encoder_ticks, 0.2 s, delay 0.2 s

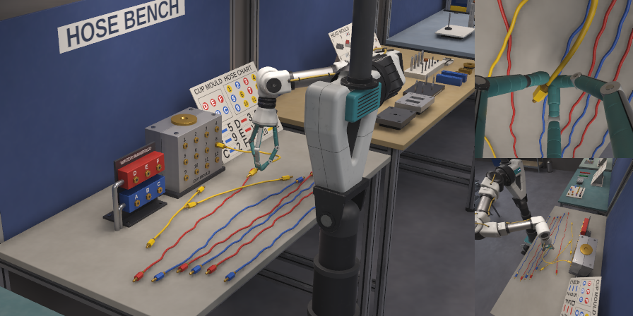R joints 58 70 -72 114 83 -78 -122, 478 -335 112, -2 17 -99, -96 26 7, 0, tips 0 -13 198, 1 1 199, -5 3 195. Torso joints 500. Base. Camera -831 1565 1159, 54 -74 -40, -80 -60 0
2708,2840,1226,3350,2991,1165,657,0,0,-13,198,1,1,199,-5,3,195,500,0,0,2048

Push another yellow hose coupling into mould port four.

2716,2860,1258,3340,2978,1189,873,20,0,7,191,-24,-14,185,12,-6,188,500,0,0,2048
